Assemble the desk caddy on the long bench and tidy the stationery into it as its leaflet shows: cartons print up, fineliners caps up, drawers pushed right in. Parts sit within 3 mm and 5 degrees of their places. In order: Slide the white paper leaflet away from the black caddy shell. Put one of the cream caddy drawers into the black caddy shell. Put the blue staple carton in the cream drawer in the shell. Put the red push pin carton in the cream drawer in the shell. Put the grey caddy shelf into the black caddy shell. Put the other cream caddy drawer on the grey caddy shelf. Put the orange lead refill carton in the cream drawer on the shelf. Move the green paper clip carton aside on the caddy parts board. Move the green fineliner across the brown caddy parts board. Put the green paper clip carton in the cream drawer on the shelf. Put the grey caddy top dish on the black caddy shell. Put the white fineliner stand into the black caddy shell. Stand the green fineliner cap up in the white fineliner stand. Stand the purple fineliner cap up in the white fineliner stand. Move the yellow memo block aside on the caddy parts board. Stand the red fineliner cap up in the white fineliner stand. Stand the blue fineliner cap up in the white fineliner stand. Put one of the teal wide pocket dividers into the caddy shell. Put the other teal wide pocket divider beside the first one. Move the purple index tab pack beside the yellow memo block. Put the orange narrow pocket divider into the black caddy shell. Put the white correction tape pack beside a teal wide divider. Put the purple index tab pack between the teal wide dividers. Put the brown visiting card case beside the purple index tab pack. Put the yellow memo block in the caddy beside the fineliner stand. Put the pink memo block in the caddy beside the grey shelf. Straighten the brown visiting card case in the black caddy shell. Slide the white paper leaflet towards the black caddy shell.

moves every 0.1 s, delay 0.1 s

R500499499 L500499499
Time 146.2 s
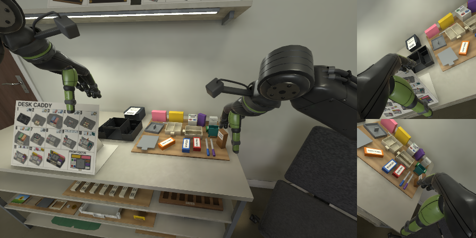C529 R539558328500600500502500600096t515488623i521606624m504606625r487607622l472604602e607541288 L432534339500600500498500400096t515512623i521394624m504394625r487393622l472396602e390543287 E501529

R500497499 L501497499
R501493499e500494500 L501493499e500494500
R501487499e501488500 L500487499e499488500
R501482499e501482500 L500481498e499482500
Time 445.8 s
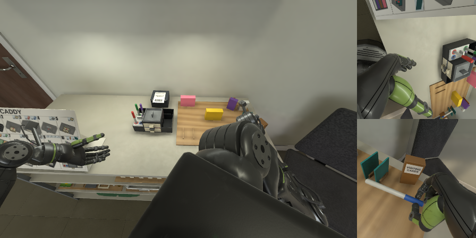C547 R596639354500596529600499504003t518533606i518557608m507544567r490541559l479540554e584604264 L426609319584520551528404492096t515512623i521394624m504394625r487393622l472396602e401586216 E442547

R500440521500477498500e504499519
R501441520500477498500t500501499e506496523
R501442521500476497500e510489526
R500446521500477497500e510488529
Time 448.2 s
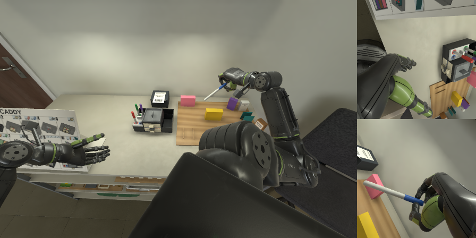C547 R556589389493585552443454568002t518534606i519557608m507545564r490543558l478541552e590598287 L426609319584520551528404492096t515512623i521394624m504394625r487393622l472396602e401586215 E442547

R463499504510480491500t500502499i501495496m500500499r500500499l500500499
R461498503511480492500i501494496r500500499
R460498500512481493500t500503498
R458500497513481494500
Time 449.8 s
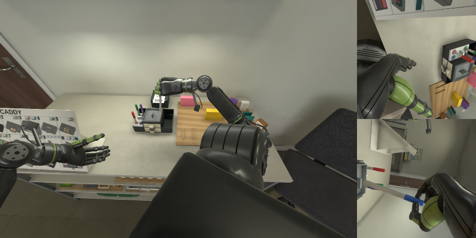C547 R475589378435539565424478438002t518535605i519558608m507545563r490544556l478541551e573603317 L426610319584520551528404492096t515512623i521394624m504394625r487393622l472396602e401586215 E442547

R445509487512484497500e471491534
R446515496511486497500
R460525500508491498500
R476533500505495499500
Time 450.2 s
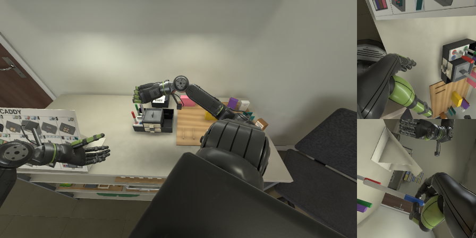C547 R450593373422533554442495419002t518535605i519558608m507545563r490544556l478541551e561599332 L426609319584520551528404492096t515512623i521394624m504394625r487393622l472396602e401586215 E442547

R490534498502497500500
R498527497
R501515498t500501500
R500504499t500499501i501496497
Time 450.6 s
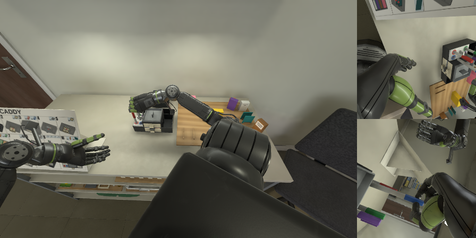C547 R443607373420531551446499416002t518535605i519558608m507545563r490544556l478541551e554605330 L426609318584520551528404492096t515512623i521394624m504394625r487393622l472396602e402586215 E442547

Rt500498501m500500501r500499501l501500501
Rm500500502r500499502l501500502
Ri500497498m500500503l501499502
Rt500501500r500499502
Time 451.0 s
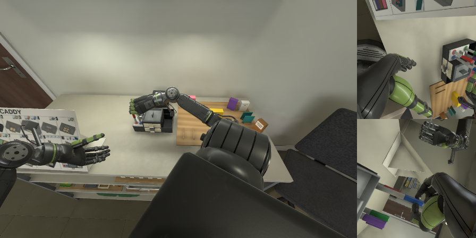C547 R443608373420531551446499416004t518532606i519557607m507545565r490543558l478541552e554606330 L426609319584520551528404492096t515512623i521394624m504394625r487393622l472396602e402586215 E442547

R502498498
R502498498
hold
hold
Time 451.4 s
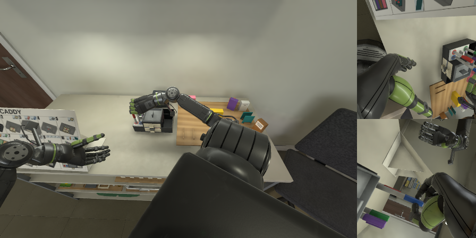C547 R443608373420531551446499416003t518533607i518557608m507545566r490542559l479540553e554606329 L426609319584520551528404492096t515512623i521394624m504394625r487393622l472396602e402586215 E442547

R503502499500500499500
R505505500499500498500
R504504499
hold
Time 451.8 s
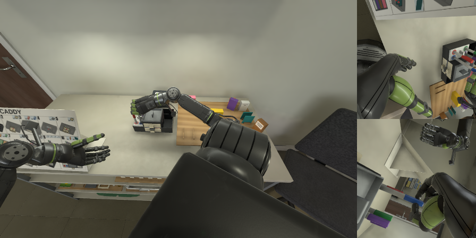C547 R445610373420533551446499416003t518533607i518557608m507545566r490542559l479540553e555605329 L426609319584520551528404492096t515512623i521394624m504394625r487393622l472396602e402586215 E442547

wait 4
R500499499
hold
hold
hold
R500500498
R500502497
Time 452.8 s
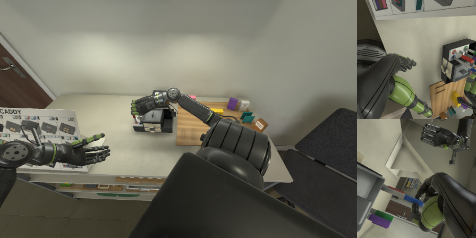C547 R445610373420533551446499416003t518533607i518557608m507545566r490542559l479540553e555605329 L426609319584520551528404492096t515512623i521394624m504394625r487393622l472396602e402586215 E442547

hold
R501501499
R501501499
R500502499
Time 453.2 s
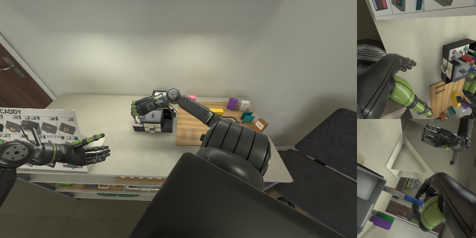C547 R445611373420533551446499416003t518533607i518557608m507545566r490542559l479540553e555606329 L426609319584520551528404492096t515512623i521394624m504394625r487393622l472396602e402586215 E442547

R500502498
R500502498
R500502498
R500502498
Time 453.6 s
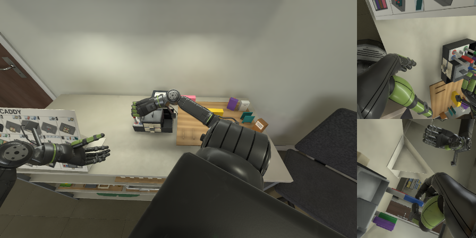C547 R445613373420533551446499416003t518533607i518557608m507545566r490542559l479540553e555607328 L426609319584520551528404492096t515512623i521394624m504394625r487393622l472396602e402586215 E442547

R501501499
hold
hold
Rt500501499i501498499m500499501l500500501
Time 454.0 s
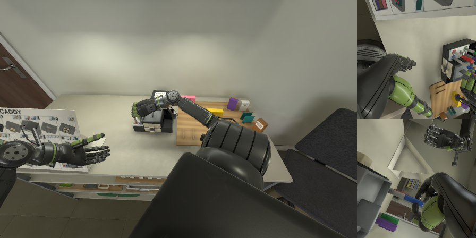C547 R445614373420533551446499416003t518533607i518557608m507545566r490542559l479540553e555607327 L426609319584520551528404492096t515512623i521394624m504394625r487393622l472396602e402586215 E442547

R500499498
R501504498
R502510499
R501512499
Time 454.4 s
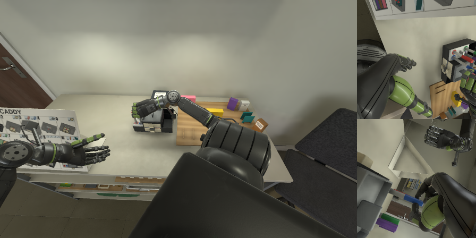C547 R445615372420533551446499416003t518533606i519558608m507544567r490542559l478540554e555608327 L426609319584520551528404492096t515512623i521394624m504394625r487393622l472396602e402586215 E442547

R500512499499500500500
R500513499
R501512499
R501506498
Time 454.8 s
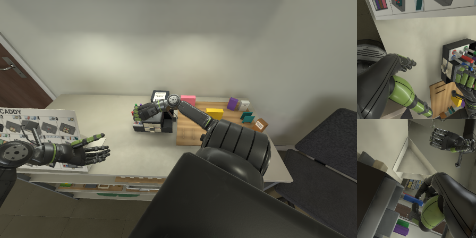C547 R445621373420533550446498416003t518533606i519558608m507544567r490542559l478540554e553610325 L426609319584520551528404492096t515512623i521394624m504394625r487393622l472396602e402586215 E442547

hold
Rt500501499i500496498
Rt500502499m500501499r500500499l500500499
Ri500497498
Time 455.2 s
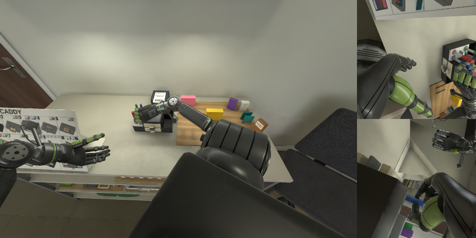C547 R445623373420533550446498416002t517533606i519558608m507544567r490542559l478540554e553611324 L426609319584520551528404492096t515512623i521394624m504394625r487393622l472396602e402586215 E442547

Rt500501500i500499500m500500499
Rt500498500i500501500m500499501r500500501l500500501
R500499499t500496500i500503500r500500501
Rt500495501i500504499
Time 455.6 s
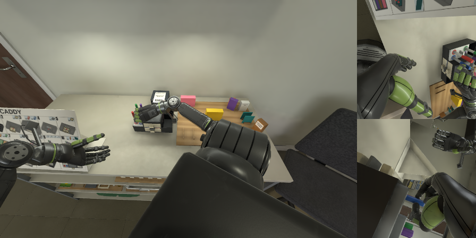C547 R445623373420534550446498416003t517534606i518558608m507544566r490542558l478540553e553611324 L426609319584520551528404492096t515512623i521394624m504394625r487393622l472396602e402586215 E442547

Rt500497501i500505500m500500501r500500501
Rt501500500m500500504r500500502l500500502
Rm500500505
Ri499501500m500500505r500500502
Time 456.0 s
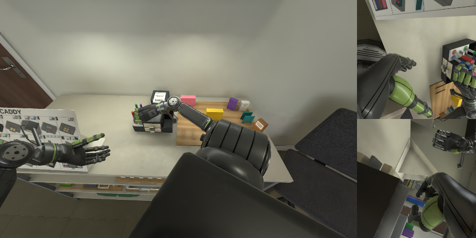C547 R445623373420534550446498416009t517530606i518564608m507543570r490542561l478540555e553611324 L426609319584520551528404492096t515512623i521394624m504394625r487393622l472396602e402586215 E442547

Rr500500502l501500502
Rm499500502
Rr500500502
Rr500500502l500500502
R501497498
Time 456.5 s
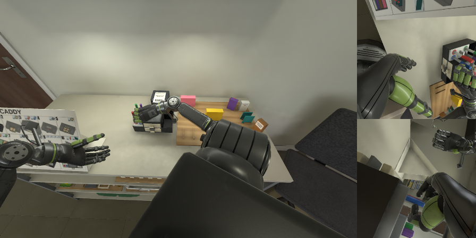C547 R445623373420533550446498416009t518530606i517564608m506543574r490542563l479540557e553611324 L426609319584520551528404492096t515512623i521394624m504394625r487393622l472396602e402586215 E442547

R503489496r500499501e507493504
R505481495r500499501l500499501
R506475494
R506474495r500499501l501499500
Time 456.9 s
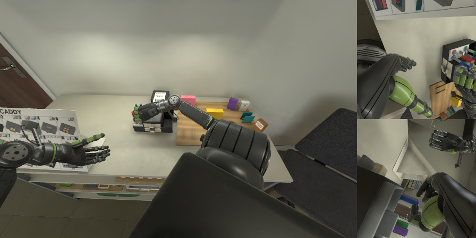C547 R446619372420534551446498416009t518530606i517565608m506543574r490541565l478540559e556609325 L426609319584520551528404492096t515512623i521394624m504394625r487393622l472396602e402586215 E442547

R504483496
hold
hold
hold
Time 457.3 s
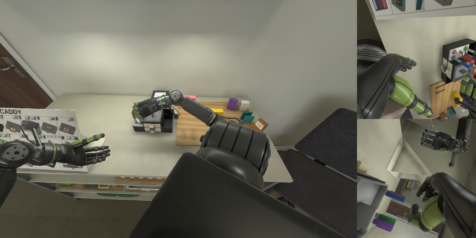C547 R448612371420534551446498416009t518530606i517565608m506543574r490540566l479539559e558606327 L426609319584520551528404492096t515512623i521394624m504394625r487393622l472396602e402586215 E442547

hold
Rt500497505i500504506m500500505
Rt500486514i500516515m499505523
Rt500472518i502530517m499528544
Rt500467513i506534509m500552544
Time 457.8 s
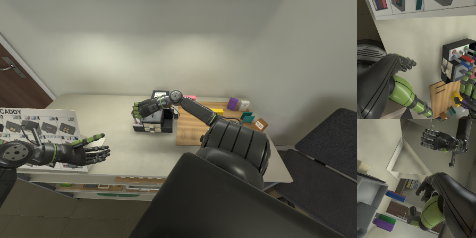C547 R447612371420533550446498416023t518522616i517576620m505544589r490540566l479539559e558606327 L426609319584520551528404492096t515512623i521394624m504394625r487393622l472396602e402586215 E442547

Rt499473504i504520502m501552527
R500498499t497485499i504510498m501537507
Rt497493498m501518500
hold
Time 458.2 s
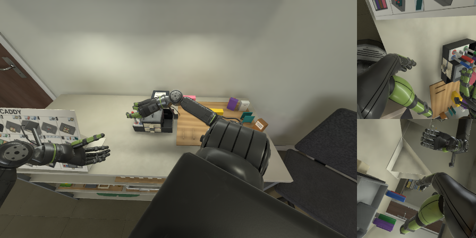C547 R447612371420533550446498416096t516490624i523604625m506601626r490540566l479539559e558606327 L426609319584520551528404492096t515512623i521394624m504394625r487393622l472396602e402586215 E442547

R503499499500501499500t499507501i501493501m500494500
R513499500499506498500t500511501i500489501m500489500
R526498501497512496500t500514501i500487501m500489500
R540498502494518494500t500511500i500489500m500489500
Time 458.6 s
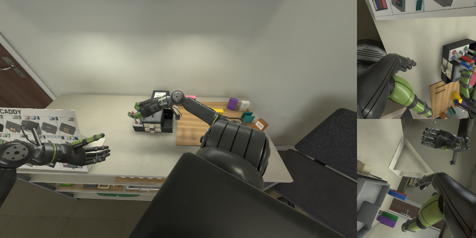C547 R452613371425536555441498420084t515497625i523596626m506597626r490540566l479539559e561605326 L426609318584520551528404492096t515512623i521394624m504394625r487393622l472396602e402586215 E442547

R550498503492523492500t500511500i500489500m500488500
R553498503491525492500t500512500i500490500m500488500e537486475
R554498504490526493500t500512500i500490500m500488500e527497468
R555497505489528494500t500510500i500489500m500488500e519504466
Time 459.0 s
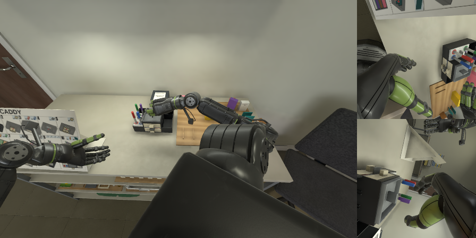C547 R474613373452551571417498445056t515512625i523582626m506583626r490540566l479539559e577598318 L426609319584520551528404492096t515512623i521394624m504394625r487393622l472396602e401586215 E442547

R554495506488528495500t500509500i500488500m500487500e513506469
R557495507487528496500t500509500i500487500m500487500e509507471
R560495508487528497500t500510500i500493500m500494500e508505474
R560496508487529498500t500509500i500493500m500494500
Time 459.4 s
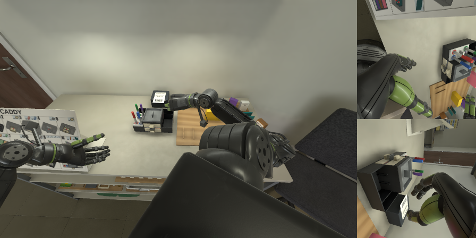C547 R500612377486567573401497483029t515523625i524568626m506567626r490540566l479539559e584600304 L426609319584520551528404492096t515512623i521394624m504394625r487393622l472396602e401586215 E442547

R560496508486529500500t501507498i500494498m500494498r500500499
R558496509486528501500t500503500i500497500m500497500r500501500
R557497509487528502500t501509497i499495498m500495498r500500499
R558498510487528504500t500500501i500501501m500501501r500500501
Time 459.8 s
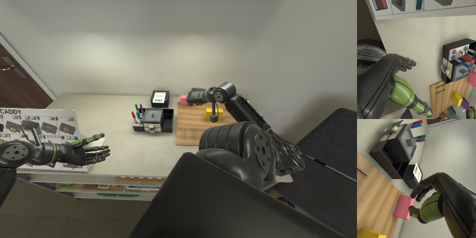C547 R526610380513581558403497526016t515531624i523562625m506562625r490540566l479539559e587600296 L426609319584520551528404492096t515512623i521394624m504394625r487393622l472396602e401586216 E442547

R560500510487528505500m500501500
R562500509488528506500t499496501i501503501
R562501508489528507500
R561505507490528508500
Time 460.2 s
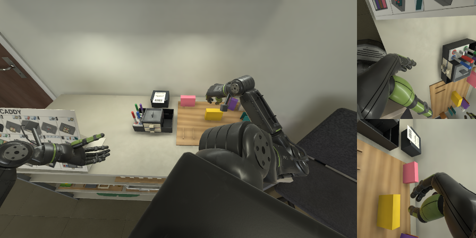C547 R553611384525591533423497564016t515531624i524563626m506562625r490540566l479539559e588599293 L426609319584520551528404492096t515512623i521394624m504394625r487393622l472396602e401586215 E442547

R558509507491527509500
R559512508493527510500
R560514509494527511500
R558517508495526511500
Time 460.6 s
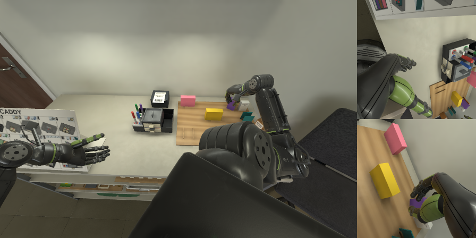C547 R579616387519597512456498590017t515531624i524563626m506563625r490540566l479539559e588599293 L426609319584520551528404492096t515512623i521394624m504394625r487393622l472396602e401586215 E442547

R554519507496524511500
R547519505497521509500
R540517504498518508500
R531513503499514506500
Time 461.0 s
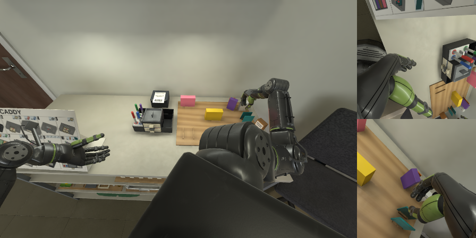C547 R603625390504600501493500600017t515531624i524563626m506563625r490540566l479539559e587599296 L426609319584520551528404492096t515512623i521394624m504394625r487393622l472396602e401586215 E442547

R521509501500509503500
R511504500500505501500
hold
hold
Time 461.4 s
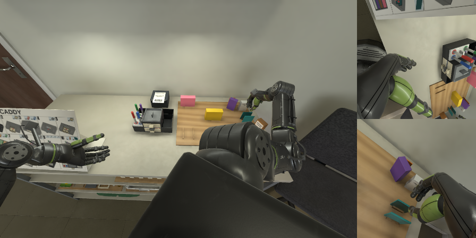C547 R609627390500600500502500600017t515531624i524563626m506563625r490540566l479539559e587598298 L426609319584520551528404492096t515512623i521394624m504394625r487393622l472396602e401586215 E442547

hold
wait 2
R499499500
hold
hold
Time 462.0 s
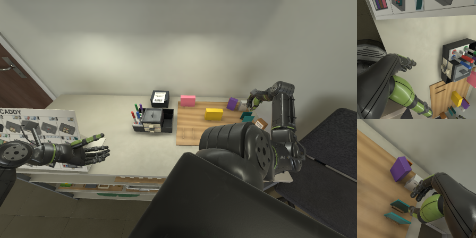C547 R609627390500600500502500600017t515531624i524563626m506563625r490540566l479539559e587598298 L426609319584520551528404492096t515512623i521394624m504394625r487393622l472396602e401586215 E442547

hold
R499509499
R499520498501501500500
R500522497
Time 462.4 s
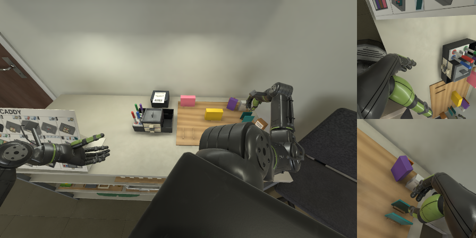C547 R609632391500600500503500600017t515531624i524563626m506563625r490540566l479539559e586600297 L426609319584520551528404492096t515512623i521394624m504394625r487393622l472396602e401586215 E442547

R500517497
R499509498
hold
hold
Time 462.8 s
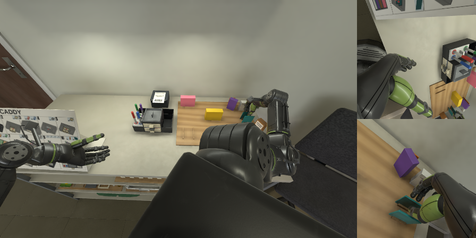C547 R609637390500600501503499600017t515531624i524563626m506563625r490540566l479539559e584602296 L426609319584520551528404492096t515512623i521394624m504394625r487393622l472396602e401586215 E442547

R500498499
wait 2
Rt500504500i500494500m500496500
hold
Rt500504500i500494499m500495500
Rt500504500i500493499m500495500
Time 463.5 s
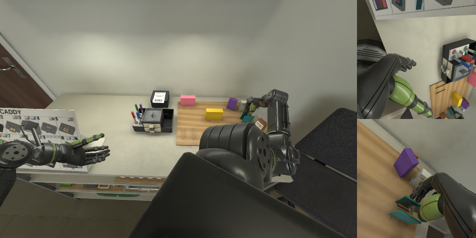C547 R609637390500600501503499600010t515534624i524558626m506559625r490540566l479539559e584602296 L426609319584520551528404492096t515512623i521394624m504394625r487393622l472396602e401586215 E442547

Rt500504500m500495500
Rt500504500i500496500m500495500
Rt500499500i499500500m500495500
Rt501507498i498497499m500498499r500500499
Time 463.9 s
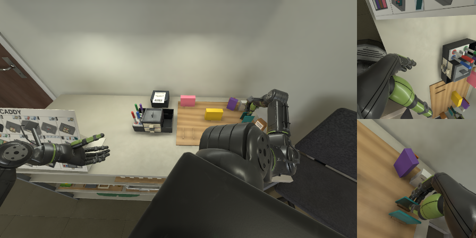C547 R609637390500600501503499600002t515537625i524553625m506554625r490540566l479539559e584602296 L426609319584520551528404492096t515512623i521394624m504394625r487393622l472396602e401586215 E442547

Rt502515494i498493497m500495496r500500497l500500498
Rt502522491i498490496m499493495
Rt502520492r500500497l501500497
Rm499491496r500500497
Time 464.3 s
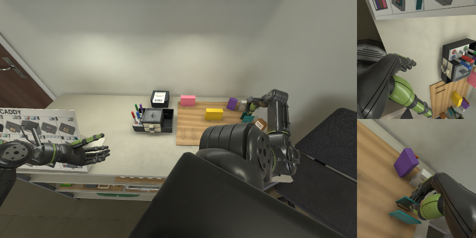C547 R609637390500600501503499600000t515539624i524553625m506553625r490540564l479539557e584602296 L426609319584520551528404492096t515512623i521394624m504394625r487393622l472396602e401586215 E442547

Ri497490496r500500497l501501497
Rr500500497
R500493499
R500483499r500500497l500500498
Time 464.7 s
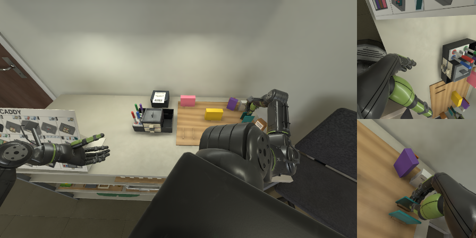C547 R609637390500600501503499600000t515539624i523553625m506553625r491540560l479540554e584602296 L426609319584520551528404492096t515512623i521394624m504394625r487393622l472396602e401586215 E442547

R500475499
R500472498
R500477498r499501499l500501499
R500488499
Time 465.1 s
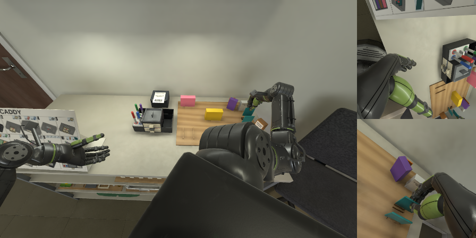C547 R609627390501600501503499600000t515539624i523553625m506553625r491540558l479540552e586599297 L426609319584520551528404492096t515512623i521394624m504394625r487393622l472396602e401586215 E442547

hold
Rr500501499l500501499
hold
R491494498501500502500
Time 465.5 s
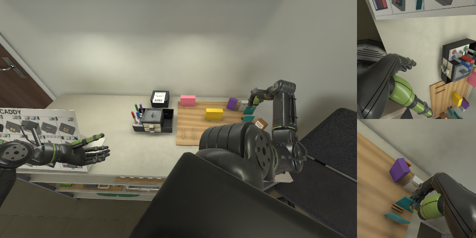C547 R609625390500600501503499600000t515539624i523553625m506553625r490541557l478541551e587598297 L426609319584520551528404492096t515512623i521394624m504394625r487393622l472396602e401586215 E442547

R477486498503500506500r500502499
R463480497505500509500
R452476495505500511500
R446476494505500513500
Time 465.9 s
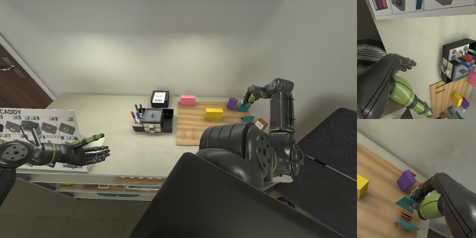C547 R593618389488599507504493600000t515539624i523553625m506553625r490543556l478542551e584603295 L426609319584520551528404492096t515512623i521394624m504394625r487393622l472396602e401586215 E442547

R446479493505500513500
R444482494503500512500
R442487496500499509500
R440492497498499506500
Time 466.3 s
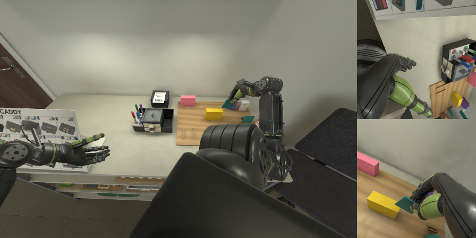C547 R571611388473596512505489599000t515539624i523553625m506553625r490543556l478542551e580608294 L426609319584520551528404492096t515512623i521394624m504394625r487393622l472396602e401586215 E442547

R438496496497499504500
R438497496496499502500
R437497495496499502500
R437497493496500501500
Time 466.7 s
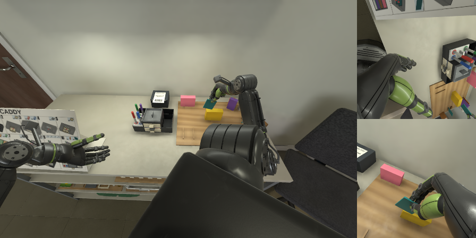C547 R544609386469595507504494600000t515539624i523553625m506553625r490543556l478542551e575611299 L426609319584520551528404492096t515512623i521394624m504394625r487393622l472396602e401586215 E442547

R438497492496500498500
R439498493497499494500
R437499493498499491500t501519493
R439499494499500489500
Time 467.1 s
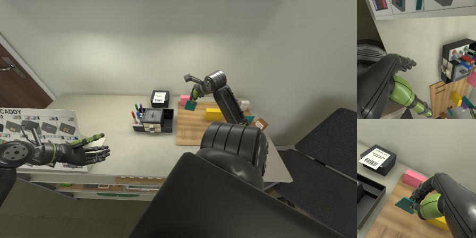C547 R516609384475597502504499600000t515539624i523553625m506553625r490543556l478542551e570609311 L426609319584520551528404492096t515512623i521394624m504394625r487393622l472396602e401586215 E442547

R444498496500500488500e486467550
R451501498501500489500e487459549
R460510498502500492500e485473534
R470520497e484493516
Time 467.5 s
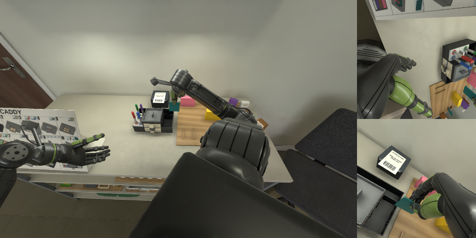C547 R494610383492600503504498600000t515539624i523553625m506553625r490543556l478542551e564596332 L426610319584520551528404492096t515512623i521394624m504394625r487393622l472396602e402586215 E442547

R484526496501499501500
R497526496501499503500
R502516497
hold
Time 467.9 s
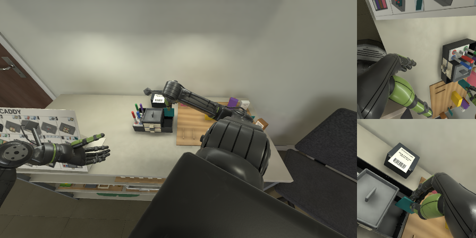C547 R488621382492600504504496600000t515539624i523553625m506553625r490543556l478542551e561596334 L426609318584520551528404492096t515512623i521394624m504394625r487393622l472396602e402586215 E442547

hold
hold
R494503498501501502500
R490506497503502504500
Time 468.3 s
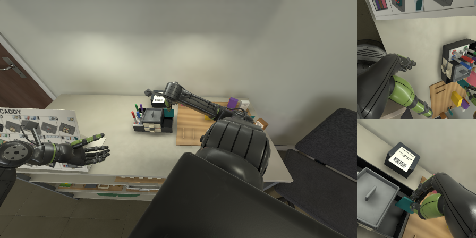C547 R488622382491600504504496600000t515539624i523553625m506553625r490543556l478542551e562597333 L426609319584520551528404492096t515512623i521394624m504394625r487393622l472396602e401586215 E442547

R493504498
hold
R500500498
R500501498
